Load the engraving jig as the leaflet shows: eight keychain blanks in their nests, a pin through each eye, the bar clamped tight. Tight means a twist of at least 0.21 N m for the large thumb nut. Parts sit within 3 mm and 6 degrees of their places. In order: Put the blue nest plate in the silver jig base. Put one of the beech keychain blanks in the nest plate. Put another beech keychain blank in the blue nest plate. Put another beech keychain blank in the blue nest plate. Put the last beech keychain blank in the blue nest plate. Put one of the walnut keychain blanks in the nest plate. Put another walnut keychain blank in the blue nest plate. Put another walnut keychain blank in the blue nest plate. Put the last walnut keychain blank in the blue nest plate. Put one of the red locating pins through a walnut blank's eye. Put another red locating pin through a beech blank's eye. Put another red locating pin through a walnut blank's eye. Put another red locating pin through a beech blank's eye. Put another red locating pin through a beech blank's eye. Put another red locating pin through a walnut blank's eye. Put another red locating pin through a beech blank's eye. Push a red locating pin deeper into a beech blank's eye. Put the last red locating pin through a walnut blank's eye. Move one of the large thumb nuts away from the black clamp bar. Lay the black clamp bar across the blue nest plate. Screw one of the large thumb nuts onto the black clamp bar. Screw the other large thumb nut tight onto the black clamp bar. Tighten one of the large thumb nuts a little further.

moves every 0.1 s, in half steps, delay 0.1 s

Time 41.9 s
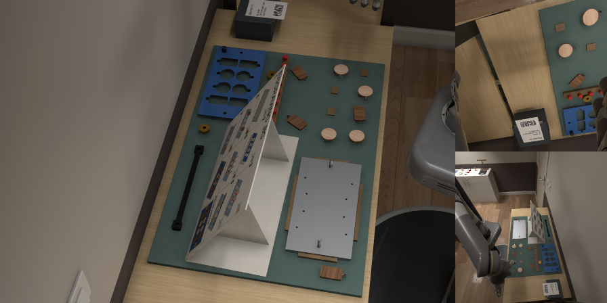C552 R580802629499600493458493409152t500408676i530590678m500590678r470590678e620704543

hold
R489496490
R475490475497498499500
R452484452492496498500
R427480432488494496500
R416476420488494496500
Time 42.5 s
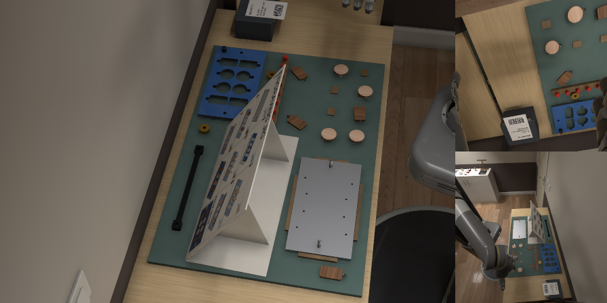C552 R574800623500600490460491409152t500408676i530590678m500590678r470590678e619704541

R415474416488494496500
R414474414488494496500
R411476414487494494500
R410476415485494495500
R411478416486494497500
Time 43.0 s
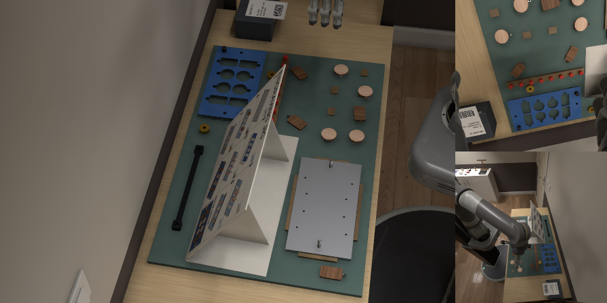C552 R548792597506597479465482408152t500408676i530590678m500590678r470590678e615704541

R415482416488494496500
R416486413487494494500
R413492413485496495500
R413500415486496497500
R415506419488496496500
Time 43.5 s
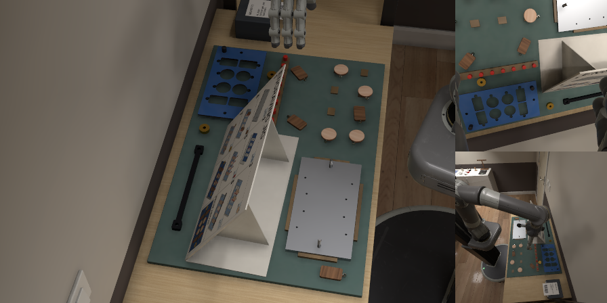C552 R523788573513594468468473409152t500408676i530590678m500590678r470590678e604707547

R415506419488496496500
R414504421488496496500
R414500421488496496500
R426500430491496496500
R447500448493498497500
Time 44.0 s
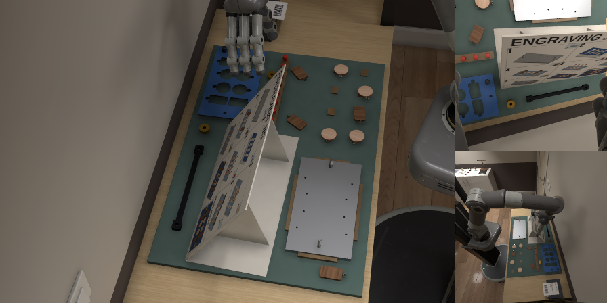C552 R500789551520589459470466411152t500408676i530590678m500590678r470590678e585717554

R472500470496500500500
R490500492497500502500
hold
hold
R499502503501502502500
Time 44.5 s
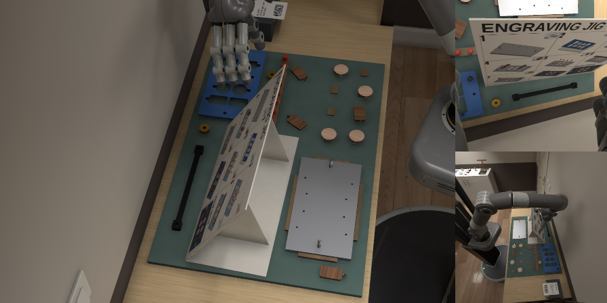C552 R494789545521588457470463412152t500408676i530590678m500590678r470590678e577721555

R497516514504512502500
R496534531507524503500
R494562555510540505500
R493584572516556507500
R492594582519564505500
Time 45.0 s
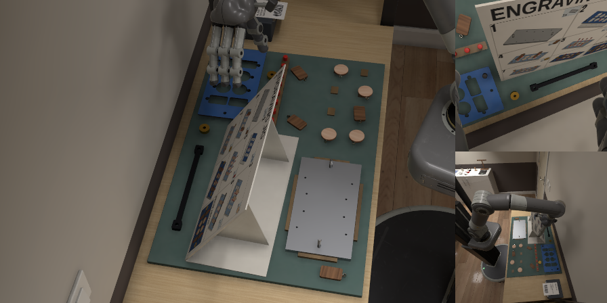C552 R493797552511590458455467417152t500408676i530590678m500590678r470590678e580719556

R488594583521564504500
R487592581522564501500
R487588578521564499500
R487588581521564496500
R486590584520566495500
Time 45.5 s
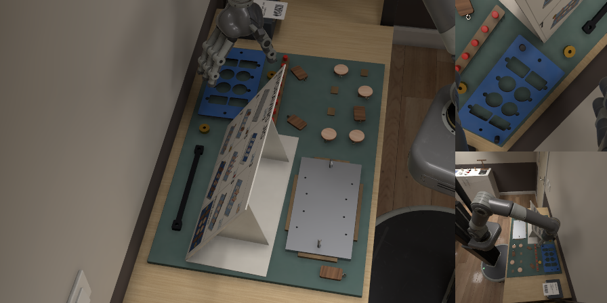C552 R490825576490597478411481459152t500408676i530590678m500590678r470590678e580720557

R484590585518566491500
R487584581517562490500
R489568563515548491500
R492546540510532494500
R495522519505516497500
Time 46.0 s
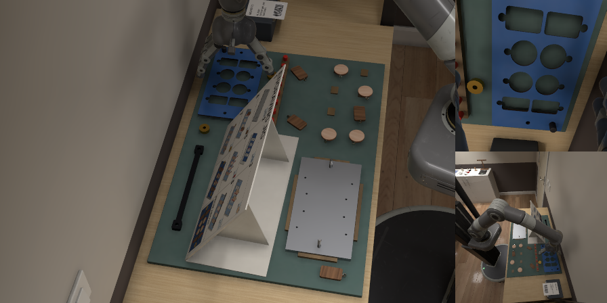C552 R487847596493600497401493510152t500408676i530590678m500590678r470590678e566731560

hold
hold
R502500499501500502500
hold
hold
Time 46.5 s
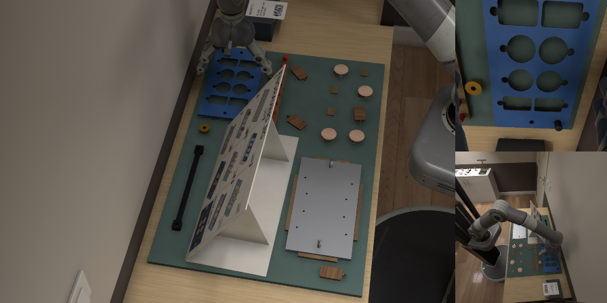C552 R487849597493600499401493515152t500408676i530590678m500590678r470590678e563734560

R494518513
R492538526
R494548525
R496542517
R500534507
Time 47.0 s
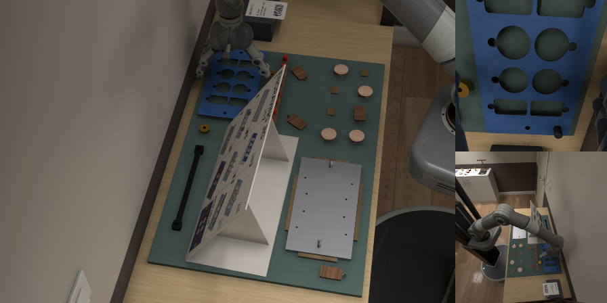C552 R486857602494600499401494515152t500408676i530590678m500590678r470590678e560738563

R501528502
R500520500
R500512500
R502506499
hold
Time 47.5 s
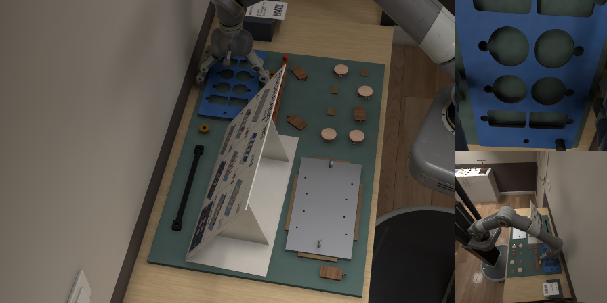C552 R485863602493600499401494515152t500408676i530590678m500590678r470590678e558742565

hold
R500500500t500504500i500496500m500496500r500496500
Rt500505500i500495500m500495500r500495500
Ri500496500m500496500r500496500
Rt500504500i500496500m500496500r500496500
Rt500504500i500496500m500496500r500496500
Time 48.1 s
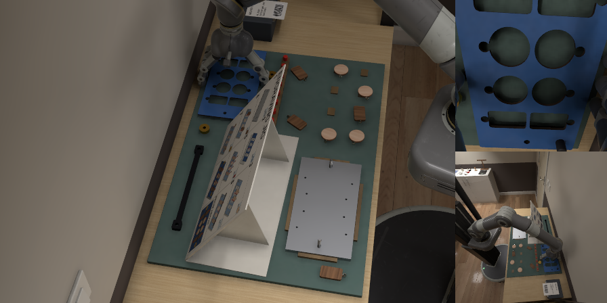C552 R486863602493600499401493515150t500412676i530586678m500586678r470586678e558742565

Ri500496500m500496500r500496500
Rt500503499i500496499m500496499r500496499
Rt500498500i500496500m500496500r500496500
R500500500t500501501i500501500m500501500r500501500
Rt500508503i500499501m500499501r500499501
Rt500514504i500495502m500495502r500495502
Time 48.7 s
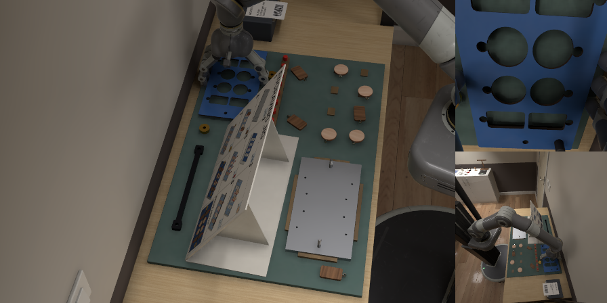C552 R486863602493600499401493515143t500414676i530580678m500580678r470580678e558742565

Rt500515503i500493502m500493502r500493502
Rt500514503i500491502m500491502r500491502
hold
R500500500
R500496500r500492501
R500490500
R502482499
R513472499
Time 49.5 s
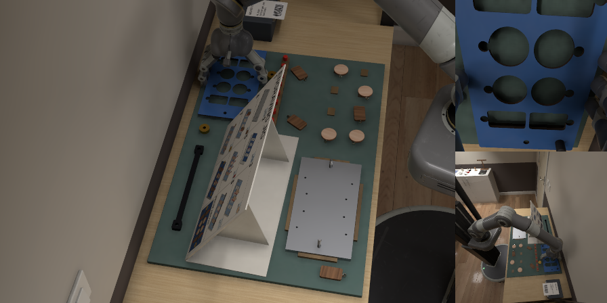C552 R485862602493600499401493514139t500417677i530579679m500579679r470579678e558741564

R530464503
R557466505
R581474506
R596480504
R601482496
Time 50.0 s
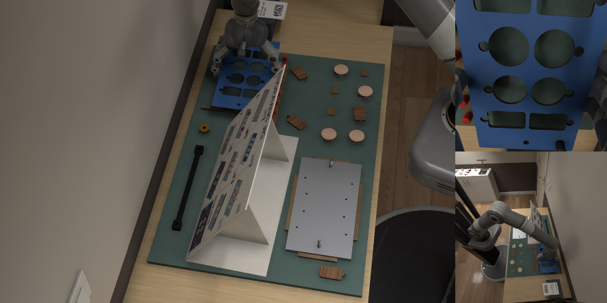C552 R498854603493600499401493514139t500417677i530579679m500579679r470579678e568731563

R596486476499498498500
R588488453499496498500
R579490435501496497500
R571490425501496497500
R569490422
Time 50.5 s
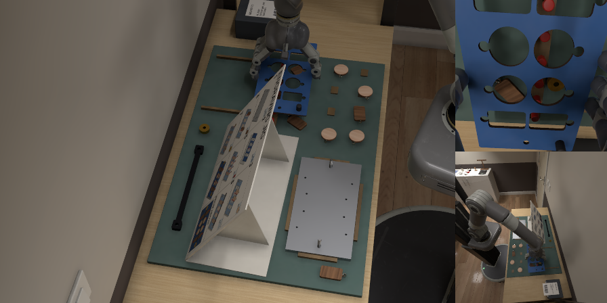C552 R523850594492600500401493512139t500417677i530579679m500579679r470579678e585717555

R571490421499498498500
R568490420499496498500
R566488420499496498500
R561490420499496498500
R553492418
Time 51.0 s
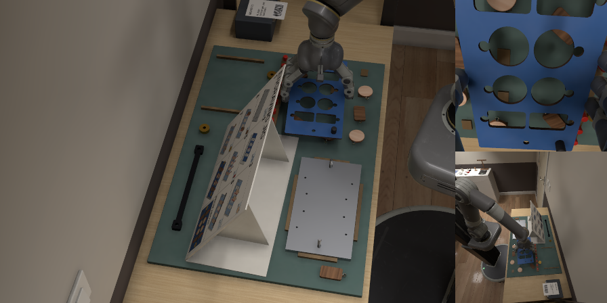C552 R542847572493600500401493509139t500417677i530579679m500579679r470579678e601707541

R532494410t500515502i500492501m500492501r500492502
R508496403t500509500i500496500m500496500r500496501
R498500504500500500500t500493497i500503498m500503498r500501499
Rt500494497i500501498m500501498r500501498
Rt500497497i500500498m500500498r500500498
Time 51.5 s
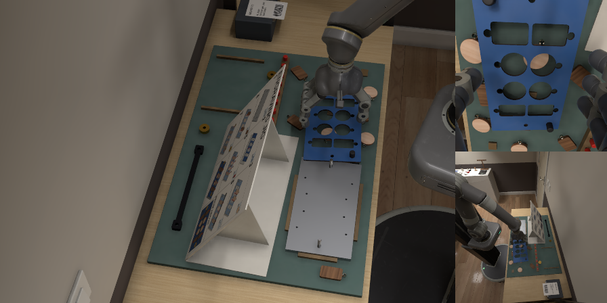C552 R550846554492600501401492507117t500431679i530571680m500571680r470571680e610704533

R500500500t500503498i500497499m500497499r500498499
Rt500505499i500495500m500495500r500496500
Rt500504500i500495500m500495500r500495500
Ri500494500m500494500r500495500
Rt500502500i500495500m500495500r500495500
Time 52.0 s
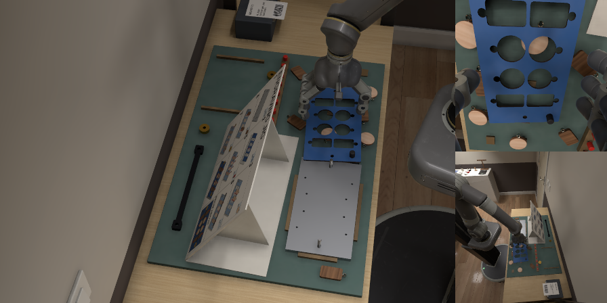C552 R550846558492600500401492508114t500430676i530567678m500567678r470568678e610704534

Rt500502500i500494500m500494500r500495500
Rt500503500i500494500m500494500r500495500
Rt500504500i500495500m500495500r500495500
Rt500504500i500494500m500494500r500495500
Rt500504500i500495500m500495500r500495500
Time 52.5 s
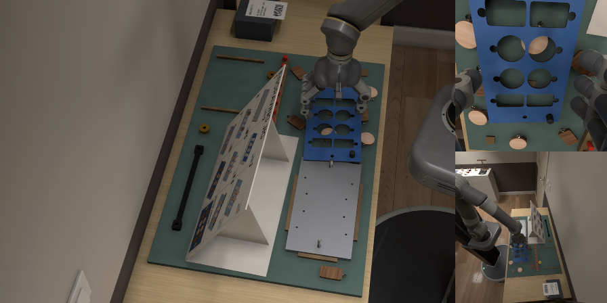C552 R550846558492600500401492508102t500433676i530559678m500559678r470560678e610704534

Rt500505500i500495500m500495500r500495500
Rt500505500i500495500m500495500r500495500
Rt500505500i500495500m500495500r500495500
Rt500505500i500495500m500495500r500495500
Rt500505500i500495500m500495500r500495500
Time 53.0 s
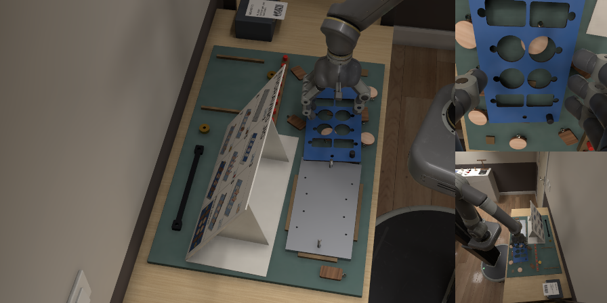C552 R550846558492600500401492508089t500439676i530551678m500551678r470553678e610704534

Rt500505500i500495500m500495500r500495500
Rt500504500i500495500m500495500r500495500
Rt500505500i500495500m500495500r500495500
Rt500505500i500495500m500495500r500495500
Rt500505500i500495500m500495500r500495500
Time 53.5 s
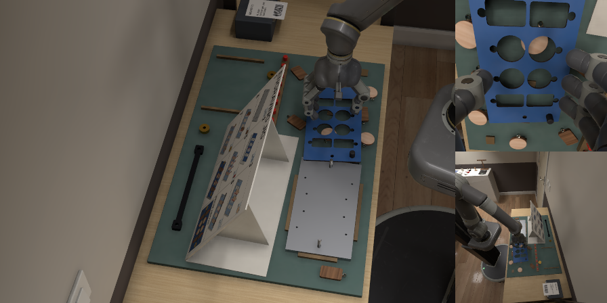C552 R550846558492600500401492508075t500445676i530544678m500544678r470546678e610704534

Rt500505500i500495500m500495500r500495500
Rt500505500i500495500m500495500r500495500
Rt500505500i500495500m500495500r500495500
Rt500505500i500495500m500495500r500495500
Rt500505500i500495500m500495500r500495500
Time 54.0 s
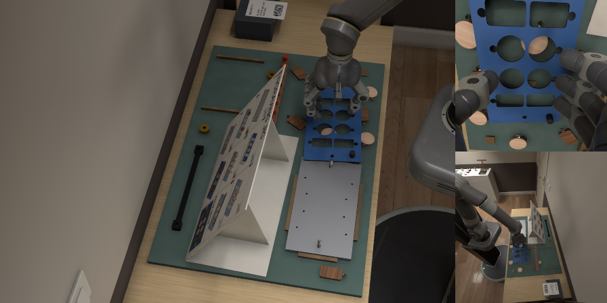C552 R550846558492600500401492508061t500452676i530537678m500537678r470539678e610704534

Rt500505500i500495500m500495500r500495500
Rt500505500i500495500m500495500r500495500
Rt500505500i500495500m500495500r500495500
Rt500505500i500495500m500495500r500495500
Rt500505500i500495500m500495500r500495500
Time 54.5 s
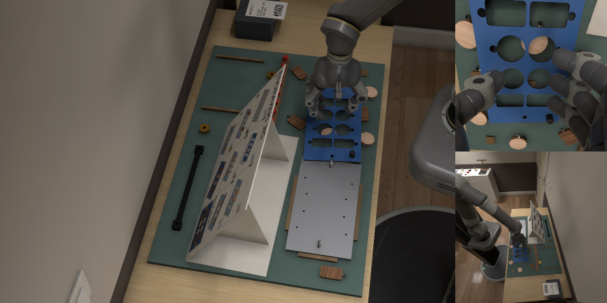C552 R550846558492600500401492508047t500459676i530530678m500530678r470531678e610704534

Rt500506500i500495500m500495500r500495500
Rt500506500i500495500m500495500r500495500
Rt500506500i500495500m500495500r500495500
Rt500506500i500495500m500495500r500495500
Rt500506500i500495500m500495500r500495500
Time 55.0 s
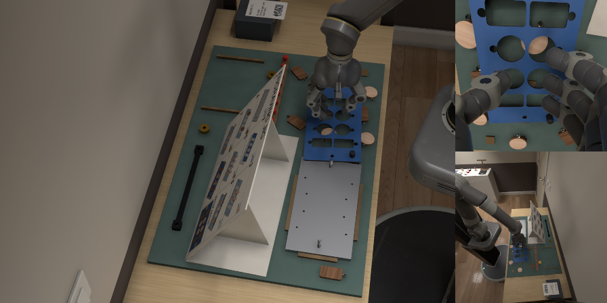C552 R550846558492600500401492508032t500467676i530522678m500522678r470524678e610704534

Rt500506500i500495500m500495500r500495500
Rt500506500i500495500m500495500r500495500
Rt500506500i500495500m500495500r500495500
Rt500506500i500495500m500495500r500495500
Rt500506500i500495500m500495500r500495500
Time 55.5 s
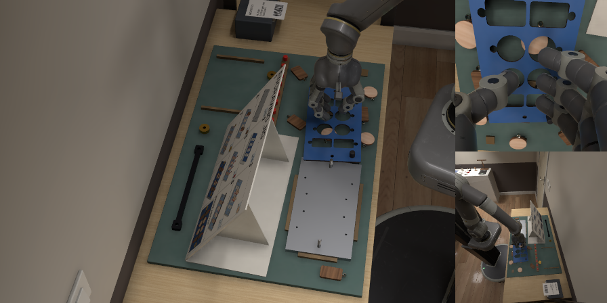C552 R550846558492600500401492508017t500475676i530515678m500515678r470517678e610704534

Rt500506500i500495500m500495500r500495500
Rt500506500i500495500m500495500r500495500
Rt500506500i500496500m500496500r500495500
Rt500494499i500504499m500504499r500504499
Rt500492500i500504499m500504499r500504499
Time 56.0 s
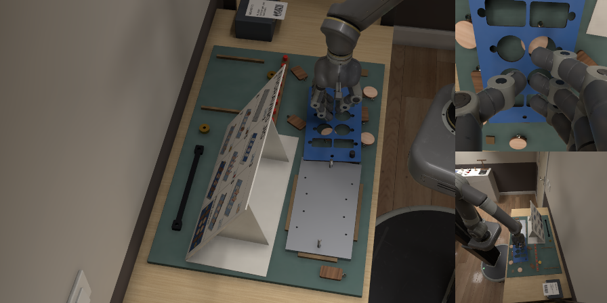C552 R550846558492600500401492508001t500483676i530508678m500508678r470509678e610704534

Rt500487503i500509503m500509503r500509503
Rt500487503i500508503m500508503r500509503
Rt500487503i500509503m500509503r500509503
Rt500487502i500509502m500509502r500509502
Rt500487501i500509502m500509502r500509502
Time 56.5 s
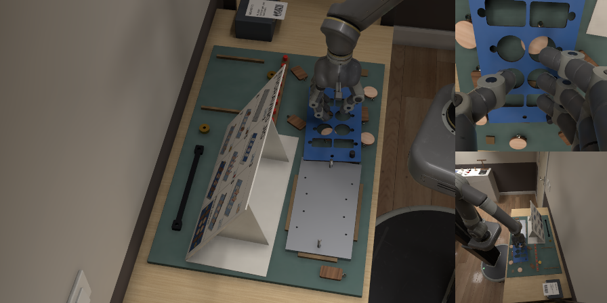C552 R550846558492600500401492508026t500469679i530518680m500518680r470520680e610704534

Rt500487501i500509502m500509502r500509502
Rt500487501i500509502m500509502r500509502
Rt500487500i500509501m500509501r500509501
Rt500487500i500509501m500509501r500509501
Rt500490500i500509501m500509501r500509501
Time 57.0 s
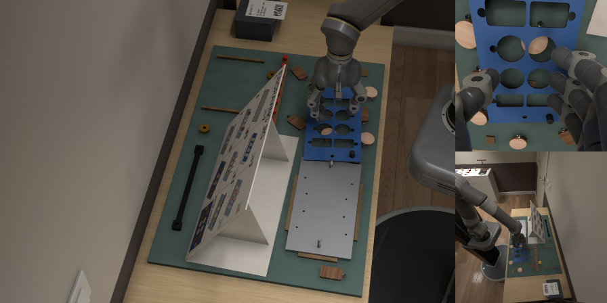C552 R550846558492600500401492508058t500450680i530532683m500532683r470533683e610704534

Rt500492500i500509501m500509501r500509501
Rt500494500i500509500m500509500r500509500
R500502500t500495500i500509500m500509500r500509500
R501506502499500498500t500495500i500509500m500509500r500509500
R503508501t500496500i500509500m500509500r500509500
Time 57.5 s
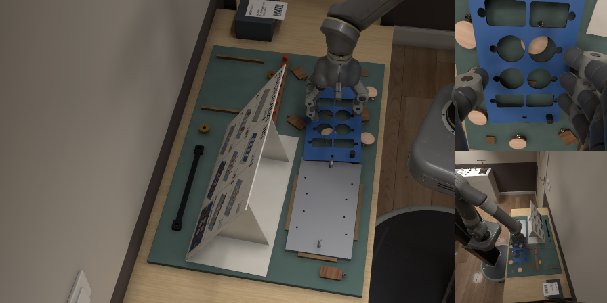C552 R550846558492600500401492508083t500439680i530545684m500545684r470547684e609704534

R501510502499500498500t500496501i500509500m500509500r500509500
R503512501499500498500t500496500i500509499m500509499r500509499
R502512503496500498500t500496500i500509499m500509499r500509499
R502512503t500495500i500509499m500509499r500509499
R502512503499500498500i500509499m500509499r500509499
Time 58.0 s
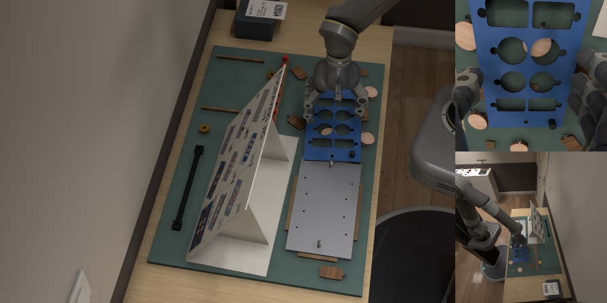C552 R550849558494600498400495508103t500433681i530559684m500559684r470560684e606705536

R503512501499498498500t500496500i500509499m500509499r500509499
R503512501499498498500t500496499i500509498m500509498r500509498
R503510501499500498500t500495500i500509498m500509498r500509498
R503508501i500509498m500509498r500509498
R501504502499500498500t500497500i500509498m500509498r500509498
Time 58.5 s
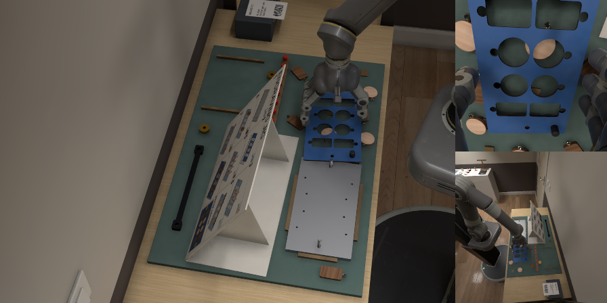C552 R551853559496600497400496507122t500427680i530572682m500572682r470574682e603706538

Rt500495499i500507498m500509497r500508497
Rt500495499i500506499m500509497r500507498
Rt500495499i500504499m500509497r500505499
Rt500496499i500504499m500509497
R500504500t500496498i500504499m500509496r500502499
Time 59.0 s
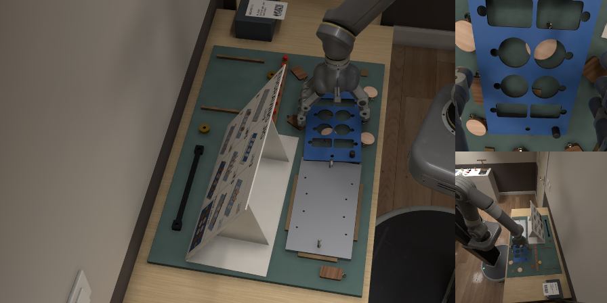C552 R551853559497600496400497507143t500420680i530583679m500586678r470586679e602706539

R502506499t500495498m500509496
R502508499t500495499i500503500m500509496
R502506499i500502500m500509496r500501500
R503506501t500496499m500507496
R503508501501500502500t500495498m500506497
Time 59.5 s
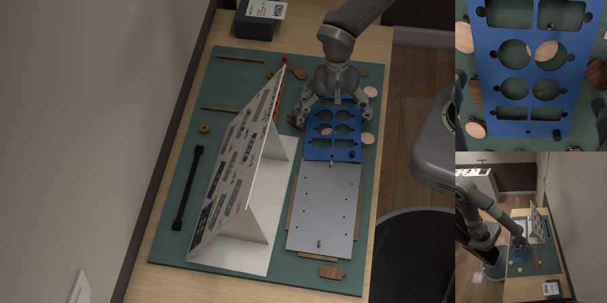C552 R551855559497600496400497507152t500414678i530589678m500600672r470588678e601707539

R500510500t500494498m500504498
R499510498
R500510500m500503499
R500510500
R500510500m500503499
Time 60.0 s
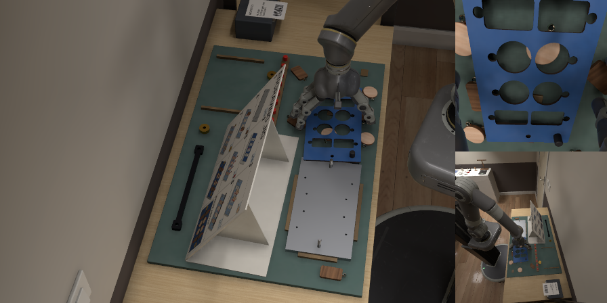C552 R552857559496600497400497507152t500407676i530589678m500606669r470589678e599707540

R500512500m500503498
R500512500m500504498
R500512500
R500510500m500503499
R500508500m500503498
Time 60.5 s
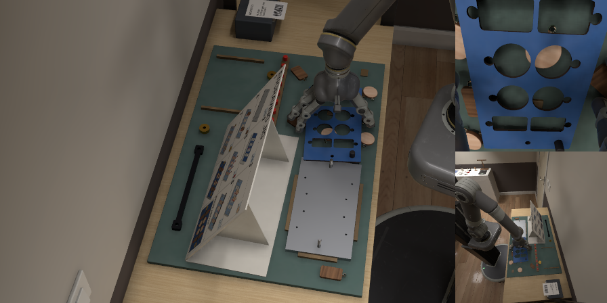C552 R552861559496600497400497507152t500407676i530589678m500612666r470589678e596709542

R500508500m500504497
R500500500m500504497r500499500
R500498500
hold
hold
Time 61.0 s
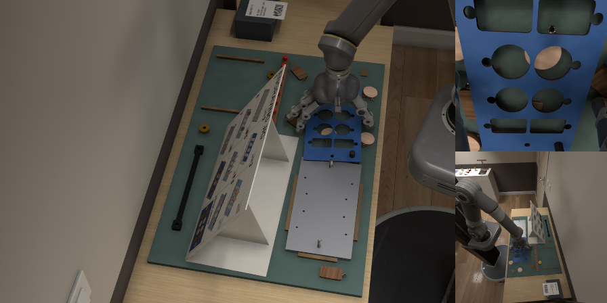C552 R551861559496600497400496507152t500407676i530589678m500617663r470588678e595709542

hold
hold
R504500502
R507500503
R506502501
R503504501
